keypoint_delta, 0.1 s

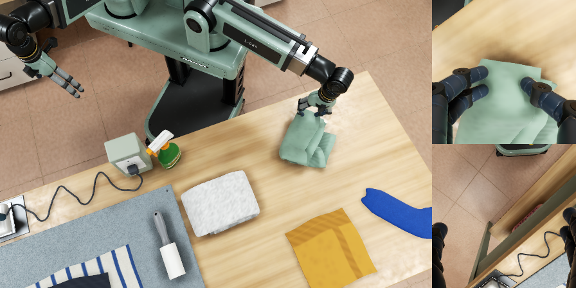R -509 872 516, 0 100 0, 91 0 -41, 126, tips 0 -75 146, 12 74 147, -12 74 147. L 316 1082 506, -11 99 5, 97 11 -19, 35, tips 0 27 145, 12 -26 147, -12 -25 146. Camera 2008, -2 94 34, 100 2 0

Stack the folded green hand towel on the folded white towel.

R500500500 L500500501505499494496499496t500501500i500499500m500498500
